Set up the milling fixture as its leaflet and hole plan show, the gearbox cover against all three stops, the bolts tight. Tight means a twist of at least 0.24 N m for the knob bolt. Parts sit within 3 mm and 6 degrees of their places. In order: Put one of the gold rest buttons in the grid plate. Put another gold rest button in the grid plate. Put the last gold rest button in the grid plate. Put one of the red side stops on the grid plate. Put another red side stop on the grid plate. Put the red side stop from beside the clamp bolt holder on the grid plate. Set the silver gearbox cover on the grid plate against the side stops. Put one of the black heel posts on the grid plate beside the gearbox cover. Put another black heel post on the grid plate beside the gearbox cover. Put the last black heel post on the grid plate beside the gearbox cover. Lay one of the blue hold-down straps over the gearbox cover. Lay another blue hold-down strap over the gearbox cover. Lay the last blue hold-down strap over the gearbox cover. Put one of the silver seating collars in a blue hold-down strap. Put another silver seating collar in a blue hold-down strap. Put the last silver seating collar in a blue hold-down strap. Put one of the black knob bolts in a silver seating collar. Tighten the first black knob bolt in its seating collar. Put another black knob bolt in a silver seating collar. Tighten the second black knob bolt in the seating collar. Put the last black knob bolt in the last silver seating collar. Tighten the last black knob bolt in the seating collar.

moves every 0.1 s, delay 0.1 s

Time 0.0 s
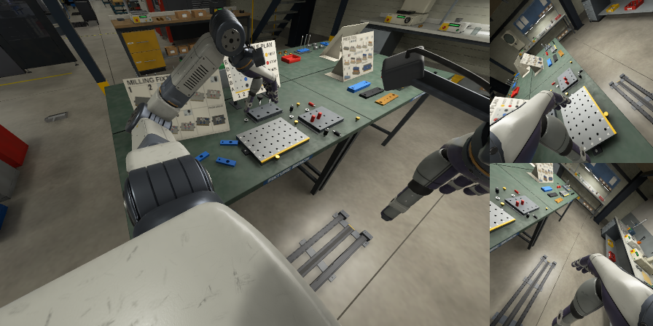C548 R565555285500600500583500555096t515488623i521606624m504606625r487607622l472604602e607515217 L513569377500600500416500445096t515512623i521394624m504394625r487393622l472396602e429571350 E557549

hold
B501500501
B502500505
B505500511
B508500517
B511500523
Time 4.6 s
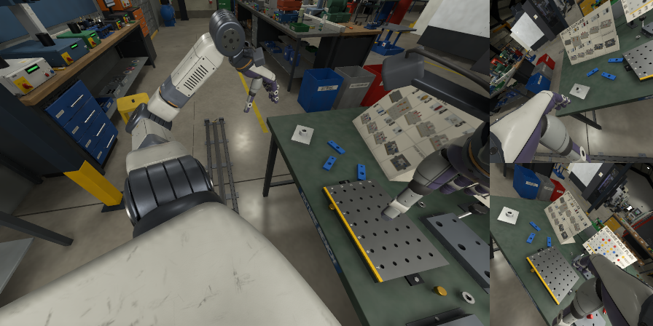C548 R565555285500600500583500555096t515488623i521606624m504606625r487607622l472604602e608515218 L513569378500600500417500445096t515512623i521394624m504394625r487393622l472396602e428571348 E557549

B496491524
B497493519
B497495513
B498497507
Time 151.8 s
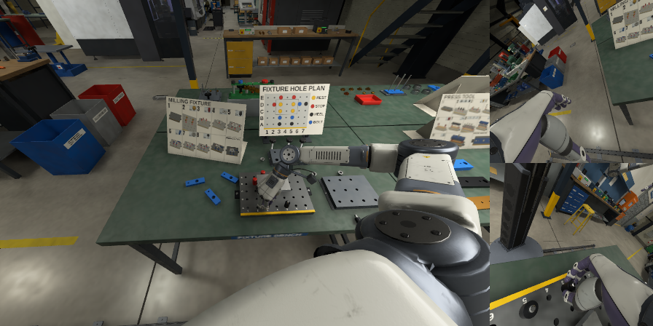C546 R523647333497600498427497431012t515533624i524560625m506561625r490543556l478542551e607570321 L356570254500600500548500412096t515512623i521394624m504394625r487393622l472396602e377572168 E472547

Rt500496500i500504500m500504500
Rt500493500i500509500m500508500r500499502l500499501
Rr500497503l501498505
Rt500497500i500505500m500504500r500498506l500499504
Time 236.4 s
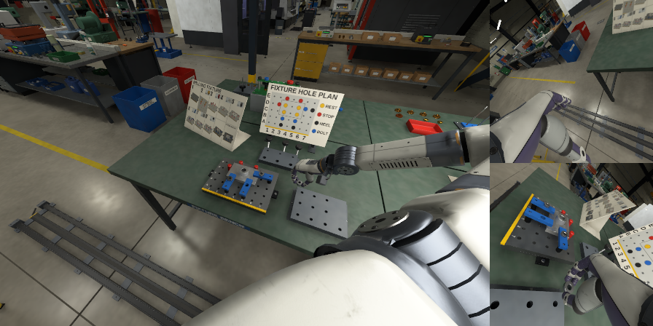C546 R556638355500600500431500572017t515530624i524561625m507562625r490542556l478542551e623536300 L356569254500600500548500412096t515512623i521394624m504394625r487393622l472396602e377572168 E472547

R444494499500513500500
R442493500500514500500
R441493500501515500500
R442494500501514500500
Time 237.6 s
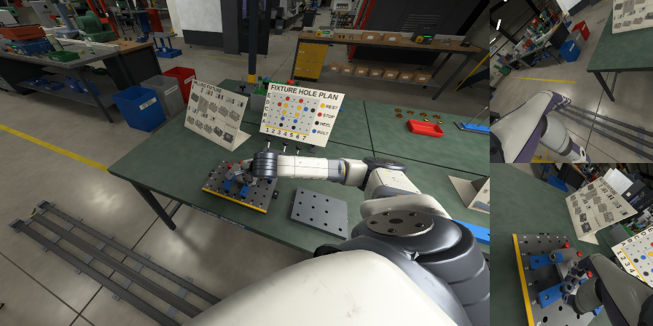C546 R502635353500600500468500595017t515530624i524561625m507562625r490542556l478542551e594589324 L356570254500600500548500412096t515512623i521394624m504394625r487393622l472396602e377571168 E472547

hold
hold
hold
R500501500501500501500
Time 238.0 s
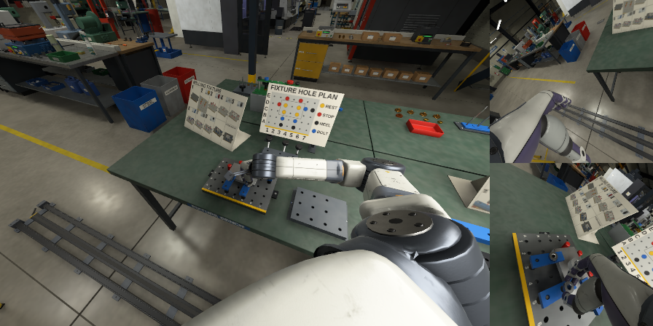C546 R502635353500600500468500595017t515530624i524561625m507562625r490542556l478542551e593589324 L356569254500600500548500412096t515512623i521394624m504394625r487393622l472396602e377572168 E472547

R500502499501500502500
R500504499501500502500
R500505500
R499506500
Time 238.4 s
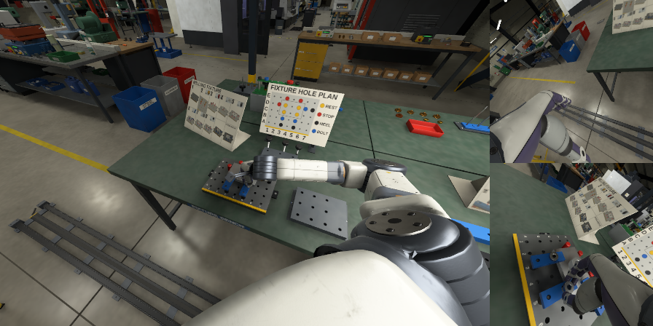C546 R502636353498600501468499595017t515530624i524561625m507562625r490542556l478542551e594589323 L356569254500600500548500412096t515512623i521394624m504394625r487393622l472396602e377572168 E472547

R499507500
R500506500
R500505500
R500503500
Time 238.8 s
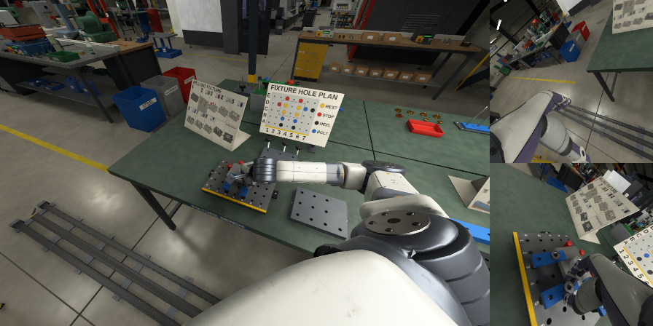C546 R501638353498600501468498595017t515530624i524561625m507562625r490542556l478542551e594590323 L356569254500600500548500412096t515512623i521394624m504394625r487393622l472396602e377572168 E472547

R500503500
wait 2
Rt500506499i500497499m500496499
Rt500501500i500500501m500499500
Rt500498500i500502500m500502500
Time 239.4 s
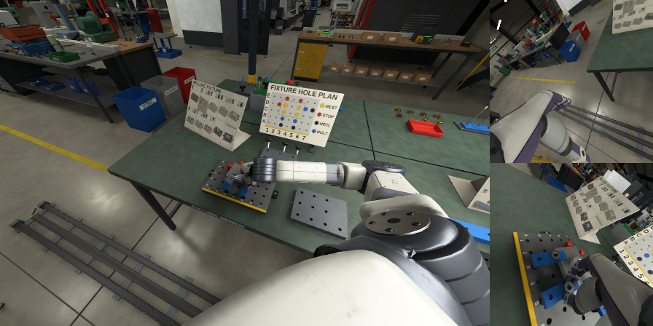C546 R501638353498600501468499595017t515530624i524561625m507562625r490542556l478542551e594590323 L356569254500600500548500412096t515512623i521394624m504394625r487393622l472396602e377572168 E472547

Rt500496500i500504500m500504500
Rt500488500i500512499m500513500r500499502l500499501
Rt501479500i500519499m500520499r501497503l501498505
Rt501477500i500514500m499521499r500499506l500499503
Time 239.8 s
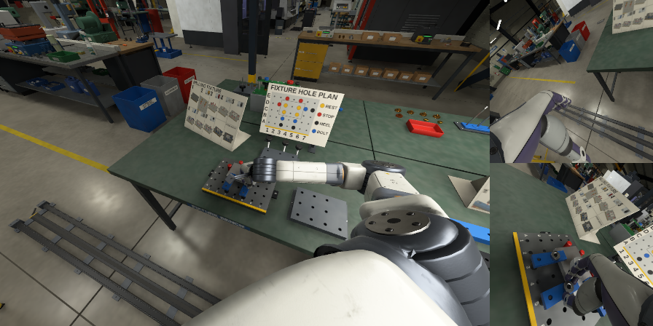C546 R501638353498600501468498595024t514528623i524567625m507566625r490542556l478542551e594590323 L356569254500600500548500412096t515512623i521394624m504394625r487393622l472396602e377572168 E472547

Rt501482500m499516499r500499504l501498506
Rt500499500r500500503
Rt500506501r500500502
Rm500496501r500500502l500500502
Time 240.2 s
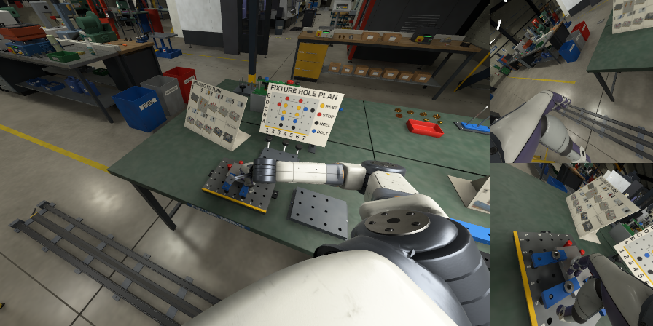C546 R501639353498600501468499595063t515506624i524581625m506588624r490540562l478539557e594591323 L356569254500600500548500412096t515512623i521394624m504394625r487393622l472396602e377572168 E472547

Rm501492501r500500502
Rt500502500r500500502
Rm500495501r500500502
Rm500496500
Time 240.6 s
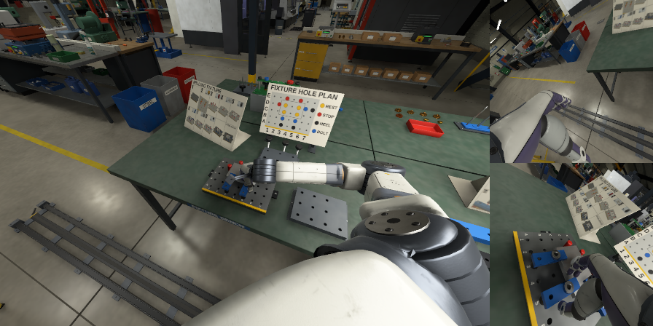C546 R501639353498600501468499595054t515513624i524581625m507583625r490540564l478539559e594591323 L356569254500600500548500412096t515512623i521394624m504394625r487393622l472396602e377571168 E472547

hold
hold
hold
R501494501
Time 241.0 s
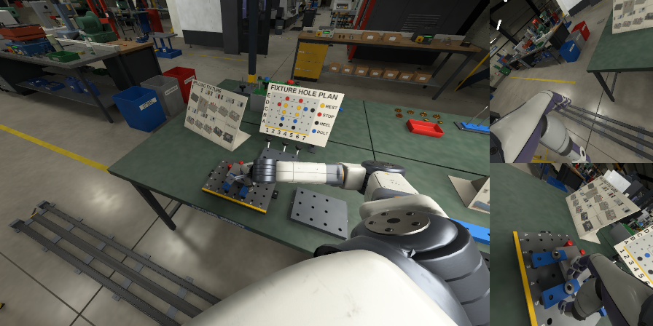C546 R501639353498600501468499595052t515514624i524581625m507580625r490540566l478539559e594591322 L356569254500600500548500412096t515512623i521394624m504394625r487393622l472396602e377571168 E472547

R502482503500499500500
R506474514501497499500
R512477531502494497500m500501500
R518486546502491496500
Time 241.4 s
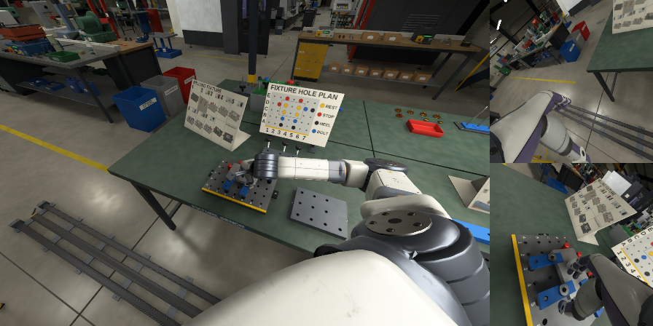C546 R502634355499600501467498594051t515514624i524581625m507579625r490540566l478539559e595588323 L356569254500600500548500412096t515512623i521394624m504394625r487393622l472396602e377572168 E472547

R521494554502490495500
R522498556503489495500
R522499556503489495500e503486504
R522499556504489495500e501487505
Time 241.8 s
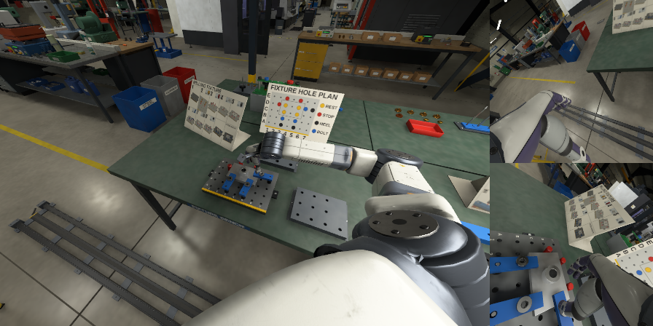C546 R510630376505600505453498588052t515514624i524581625m507580625r490540566l478539559e598580325 L356569254500600500548500412096t515512623i521394624m504394625r487393622l472396602e377572168 E472547

R522499555504489495500
R522500554503489495500
R522500555503489495500
R522500555503489495500
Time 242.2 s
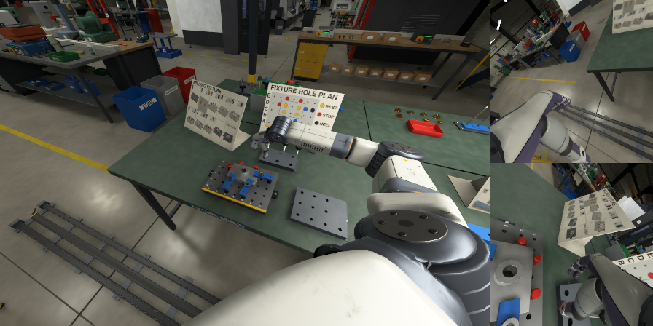C546 R518630395510599509442498582052t515514624i524581625m507580625r490540566l478539559e597578327 L356569254500600500548500412096t515512623i521394624m504394625r487393622l472396602e377571168 E472547

R522499556504489495500
R521499553504490495500
R519500548504491496500
R516500539503492496500
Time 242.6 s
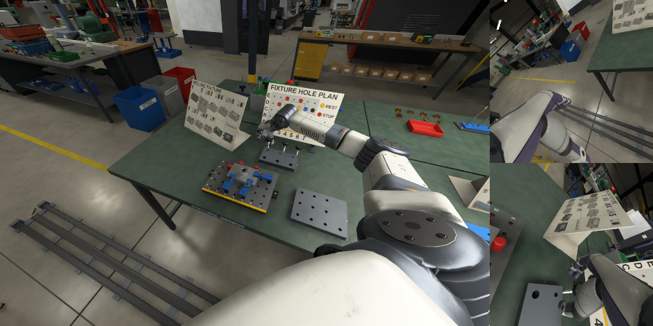C546 R526630416515598515431500573052t515514624i524581625m507580625r490540566l478539559e590578331 L356569254500600500548500412096t515512623i521394624m504394625r487393622l472396602e377571168 E472547

R512500530502494497500
R507500518502496498500
R503500508501498499500
hold
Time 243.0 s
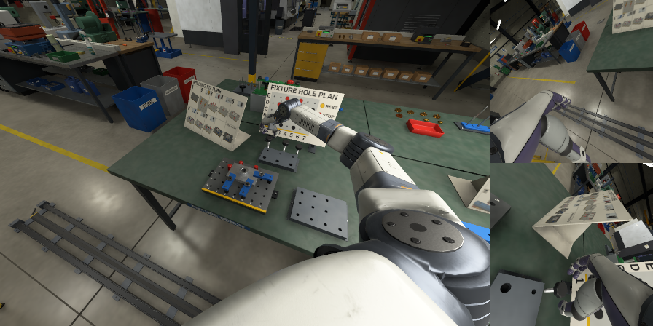C546 R531630429517597518426500567052t515514624i524581625m507580625r490540566l478539559e583578335 L356569254500600500548500412096t515512623i521394624m504394625r487393622l472396602e377571168 E472547

hold
hold
hold
R501508502
R502515504
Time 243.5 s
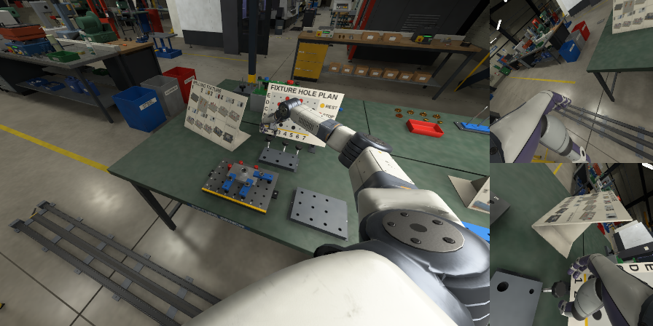C546 R531630430517597519425500566052t515514624i524581625m507580625r490540566l478539559e582578335 L356569254500600500548500412096t515512623i521394624m504394625r487393622l472396602e377571168 E472547

R502521504
R501521503
R501518502
R501514501
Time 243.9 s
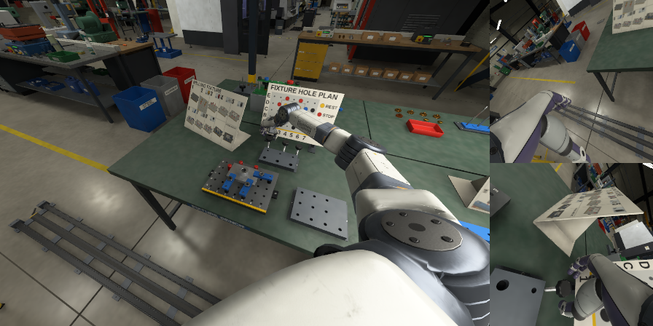C546 R531636431517597519425500566052t515514624i524581625m507580625r490540566l478539559e580580336 L356569254500600500548500412096t515512623i521394624m504394625r487393622l472396602e377572168 E472547

R501507501501500500500
hold
hold
hold
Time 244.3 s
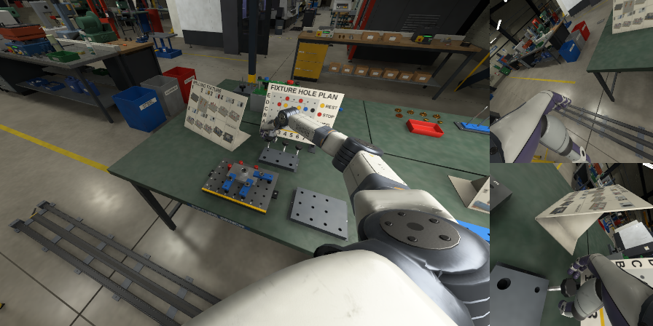C546 R532640431517597520425500566052t515514624i524581625m507580625r490540566l478539559e579582335 L356569254500600500548500412096t515512623i521394624m504394625r487393622l472396602e377572168 E472547

Rt500506500i500494500m500494500
Rt500512500i500488500m500488500
Ri500488500m500488500
Ri500496500m500493500
Rt500507498i499496499m500497499r500500499
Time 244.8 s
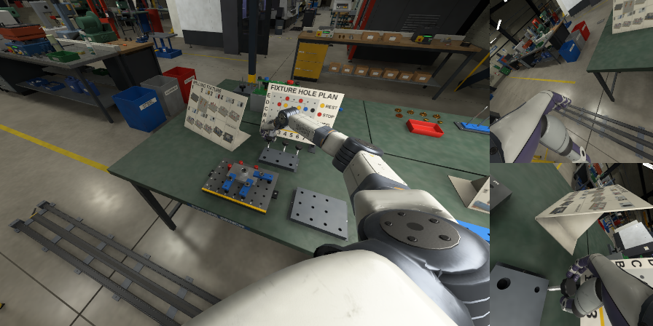C546 R532640431517597520425500566033t515523624i524571626m507570625r490540566l478539559e579582335 L356569254500600500548500412096t515512623i521394624m504394625r487393622l472396602e377572168 E472547

Rt501520494i498490497m499492497r500500498l501500498
Rt503532488i498483495m499486494r500500497
Rt504532488i498482495m499485494r500500497l501501497
Rt504532488i498480494m500484494r500500497
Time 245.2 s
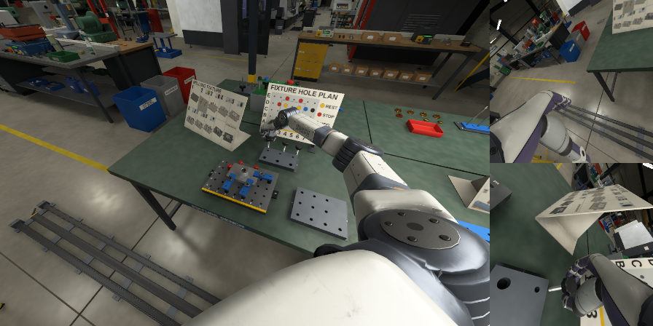C546 R532640431517597520425500566027t515527623i524570625m506567624r490540563l479539557e579582335 L356569254500600500548500412096t515512623i521394624m504394625r487393622l472396602e377572168 E472547

Rr500500497l501501498
Rt504532487i497480494r500500497l500500498
Rm499486494l500500498
R500498500t504530489i497483495m499487495r500501497l500500498
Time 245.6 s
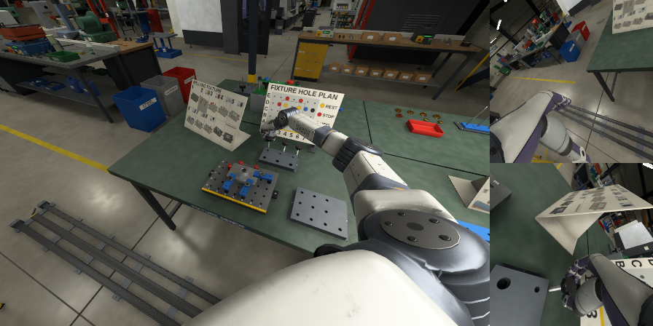C546 R532640431517597520425500566026t515526624i525569625m507566624r490540560l479540555e579582335 L356569254500600500548500412096t515512623i521394624m504394625r487393622l472396602e377572168 E472547

R499486499t504528490m499488495l500501498
R498471498t504527491i497484496m500489496r500501498l500501498
R495454494500501500500t504525492i497485496m500490496r500501498l500501498e513480501
R491447487t503523493i497486496m500491497
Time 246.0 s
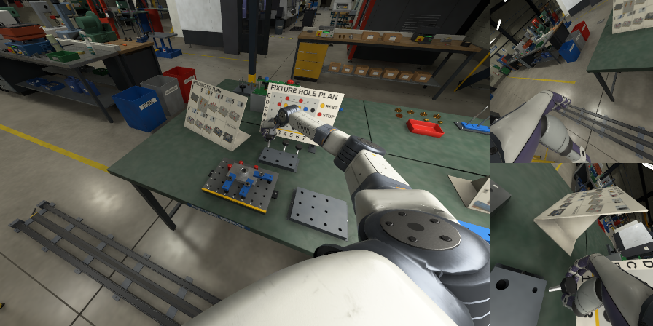C546 R531633431517596520425500566026t515526624i524569625m506566624r490541557l478541552e582578335 L356569254500600500548500412096t515512623i521394624m504394625r487393622l472396602e377571168 E472547

R481457473500503500500t503521493i498486496m500492497r499501499
R472474461500505500500t503520494i498487496r499502499
R465488452499507500500t503521493i498486496
R464494450499508500500t503525492i498485496m500490496
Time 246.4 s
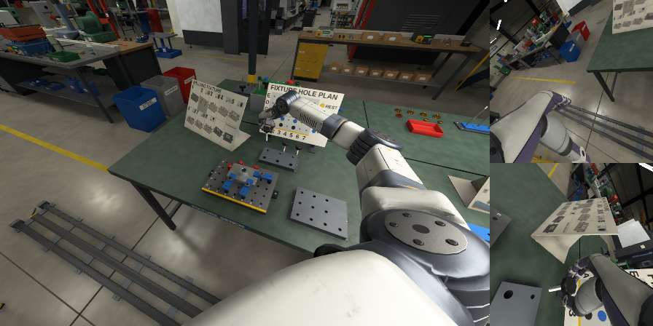C546 R525619422518596520427500569027t515526624i524569625m506566625r490542556l478542551e587574334 L356569254500600500548500412096t515512623i521394624m504394625r487393622l472396602e377572168 E472547

R462497448499508500500t503527491i498483496m500489496
R463499449499508500500t503529490i498482495m500488495
R463498449499507500500
R463498449499507500500t503527491i497483495m499489496e487506505
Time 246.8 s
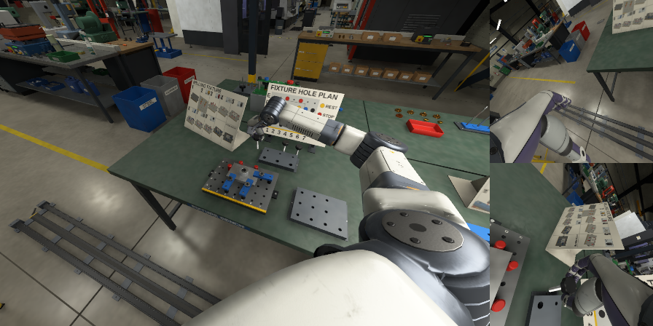C546 R512617402520596517435500576026t515526624i524569626m506566624r490543556l478542551e589576333 L356569254500600500548500412096t515512623i521394624m504394625r487393622l472396602e377572168 E472547

R464498449500507500500t503526491i497484495m499490496
R463497450500508500500t503524492i497485495
R463498448499508500500t503523493m500491497
R463498450499507500500
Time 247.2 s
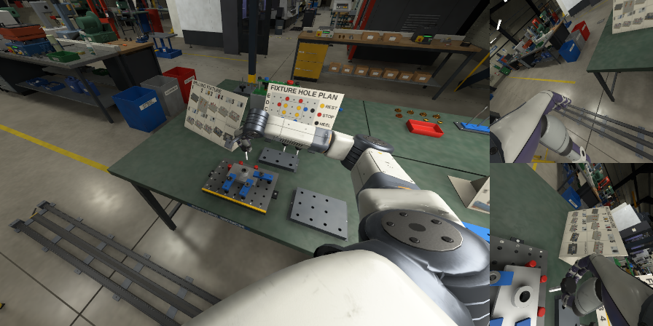C546 R498617382521597515443500582026t515526624i524569626m506566624r490543556l478542551e582579335 L356570254500600500548500412096t515512623i521394624m504394625r487393622l472396602e377572168 E472547

R465498452499506500500t503524492
R470499458500506500500e464510508
R479505471
R489511485500502499500t503526491i498484495m500490496
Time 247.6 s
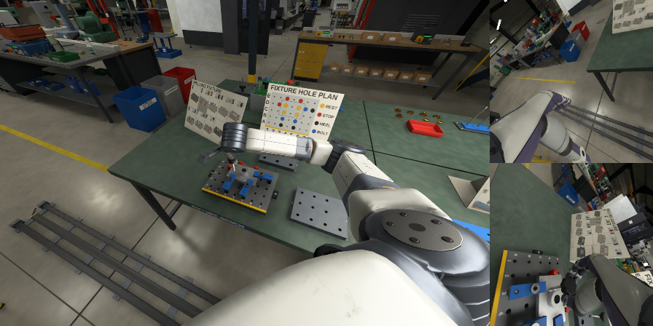C546 R485616364522597513450500587026t515526624i524569625m506566625r490543556l478542551e569584338 L356570254500600500548500412096t515512623i521394624m504394625r487393622l472396602e377572168 E472547

R497511495499501499500
hold
hold
hold
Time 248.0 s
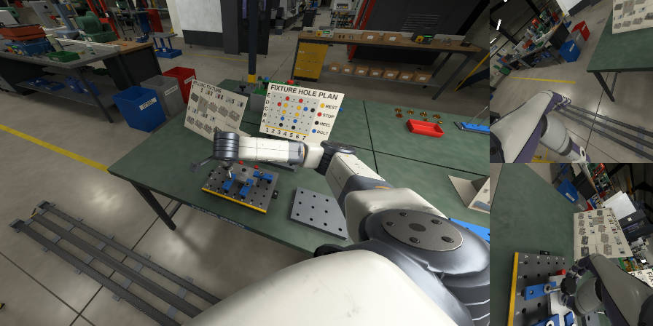C546 R483619360523597512452500588026t515526624i524569625m506566625r490543556l478542551e566586338 L356569254500600500548500412096t515512623i521394624m504394625r487393622l472396602e377571168 E472547

hold
R501500500500500503500
R502500501501500505500
R503501500501500506500
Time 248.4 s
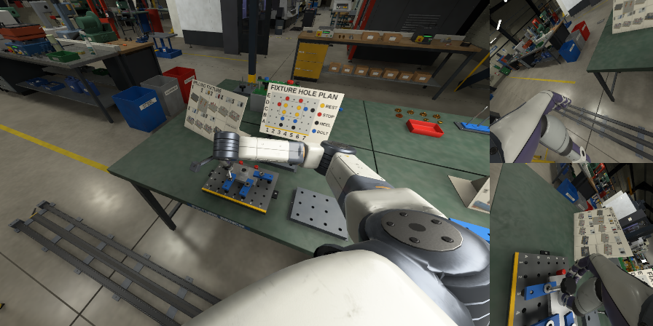C546 R483619360521597512452499588026t515526624i524569625m506566625r490543556l478542551e568586337 L356569254500600500548500412096t515512623i521394624m504394625r487393622l472396602e377571168 E472547

R503501500501500506500
R502505500501500504500
R501508500
R500509500
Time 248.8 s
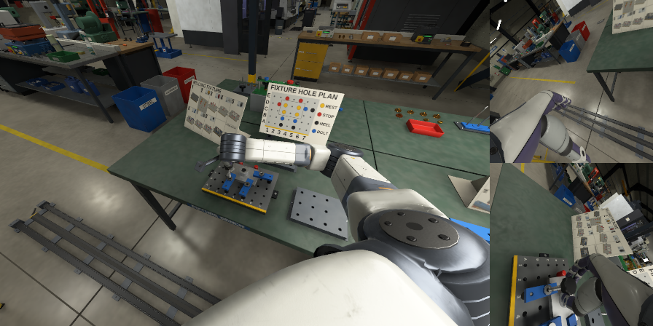C546 R484620360515598513452495588026t515526624i524569625m506566625r490543556l478542551e571587336 L356569254500600500548500412096t515512623i521394624m504394625r487393622l472396602e377571168 E472547

R500508500
R500511500
R500515500
R500518500
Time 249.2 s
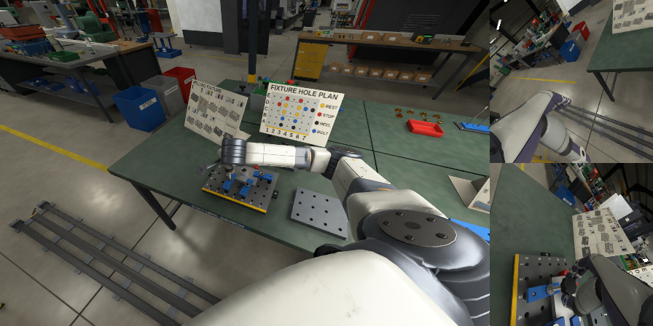C546 R484623360515598514452495588026t515526624i524569625m506566625r490543556l478542551e571589335 L356569254500600500548500412096t515512623i521394624m504394625r487393622l472396602e377571168 E472547

R500519500
R499518499
R500515499
R500511500
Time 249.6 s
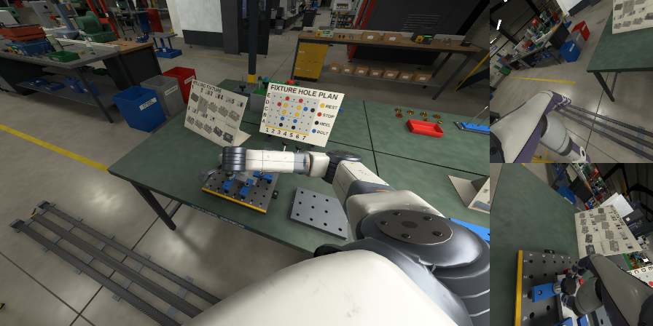C546 R484630360515598514452495588026t515526624i524569625m506566625r490543556l478542551e572591334 L356569254500600500548500412096t515512623i521394624m504394625r487393622l472396602e377571168 E472547

R500508500
R500505500
R500504499
hold
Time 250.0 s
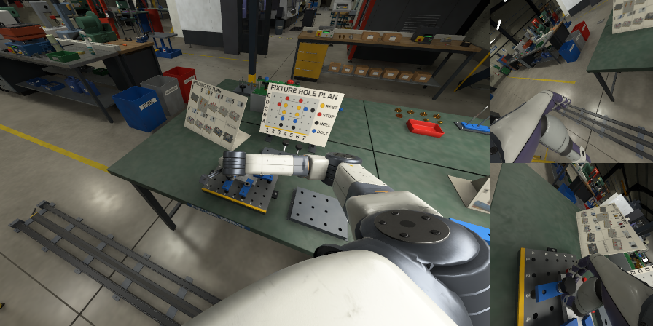C546 R484634360515598514452495588026t515527624i524569625m506566625r490543556l478542551e572593333 L356569254500600500548500412096t515512623i521394624m504394625r487393622l472396602e377571168 E472547

hold
R500495499i497482495
R500488499
R500481499e500490505
R500474499501500501500
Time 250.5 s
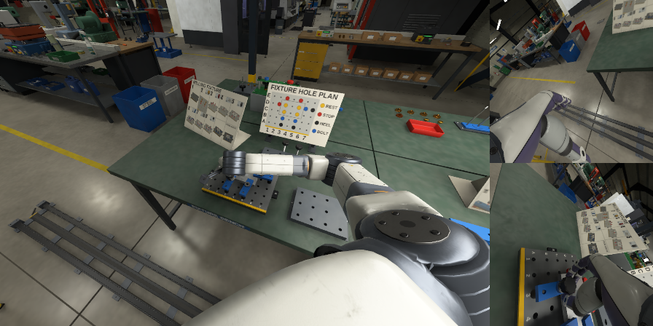C546 R484633360516598513452496588026t515527624i524570626m506566625r490543556l478542551e572592333 L356569254500600500548500412096t515512623i521394624m504394625r487393622l472396602e377571167 E472547

R499470498t503524492m500491496
R500476497t503523493i498483495m500493497
R500483500
R500487502t502521493i498484495m501494498
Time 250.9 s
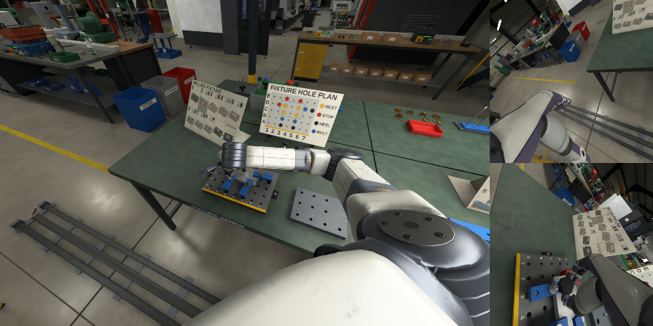C546 R483624360514598514452494588026t515527624i523570626m506565624r490543556l478542551e571589336 L356570254500600500548500412096t515512623i521394624m504394625r487393622l472396602e377572169 E472547

R500491501
hold
Rt502523492
R500500500t502525492i498483495m500493497
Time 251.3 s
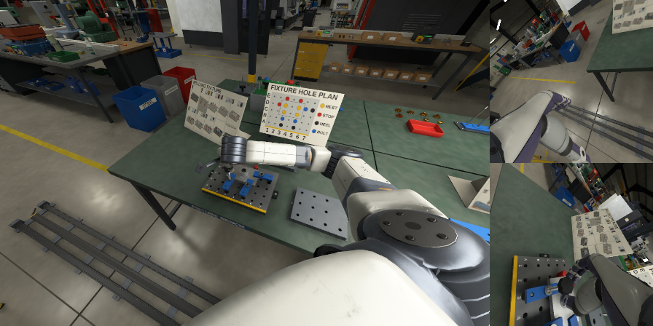C546 R483621360514598514452495588026t515526624i523569625m507565624r490543556l478542551e571588336 L356570254500600500548500412096t515512623i521394624m504394625r487393622l472396602e377572168 E472547

hold
Rm499492497
Rt503525492
hold
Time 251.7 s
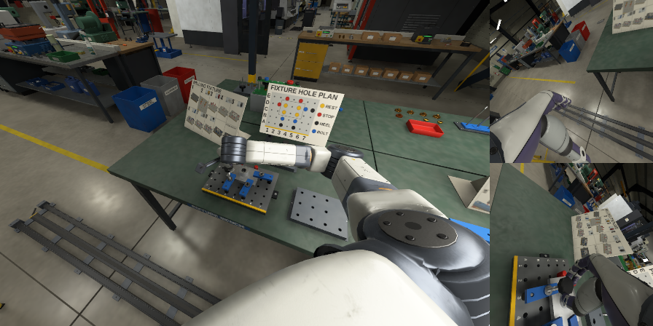C546 R484621360514598514452495588026t514526624i524569625m506565624r490543556l478542551e571588336 L356570254500600500548500412096t515512623i521394624m504394625r487393622l472396602e377572168 E472547

hold
R501496501
R501493502499500501500
hold
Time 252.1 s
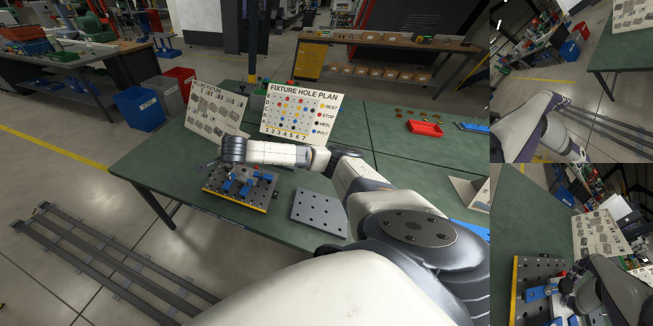C546 R484620360514598514452495588026t514526624i524569625m506565624r490543556l478542551e571588336 L356570254500600500548500412096t515512623i521394624m504394625r487393622l472396602e377572168 E472547

R501497501
hold
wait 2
R500500500500500501500
R499501500499500501500t503524492m500493498
